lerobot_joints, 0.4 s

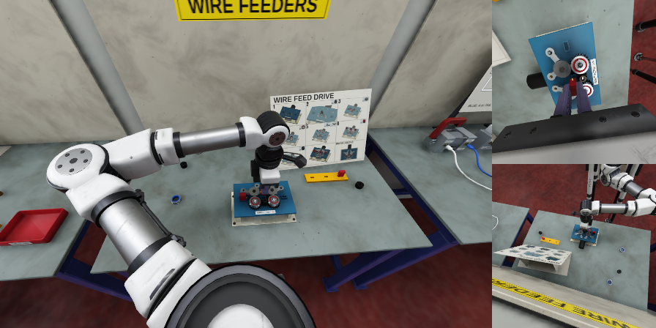R joints -52 98 83 131 79 90 10, 588 -87 125, 0 0 -100, -100 -1 0, 11. Torso joints 607. Base. Head -4 47. Camera 250 -5 598, 68 -5 -73, -7 -100 0
{"j1.pos": -52.3, "j2.pos": 97.8, "j3.pos": 82.9, "j4.pos": 130.8, "j5.pos": 79.5, "j6.pos": 90.2, "j7.pos": 10.4, "grip.pos": 10, "t1.pos": 606.8, "forward.pos": 0.0, "left.pos": 0.0, "turn_left.pos": 0.0, "pan.pos": -3.9, "tilt.pos": 46.7}

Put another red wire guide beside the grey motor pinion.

{"j1.pos": -52.3, "j2.pos": 97.2, "j3.pos": 84.3, "j4.pos": 131.2, "j5.pos": 80.8, "j6.pos": 89.5, "j7.pos": 10.7, "grip.pos": 0, "t1.pos": 606.8, "forward.pos": 0.0, "left.pos": 0.0, "turn_left.pos": 0.0, "pan.pos": -3.9, "tilt.pos": 46.7}
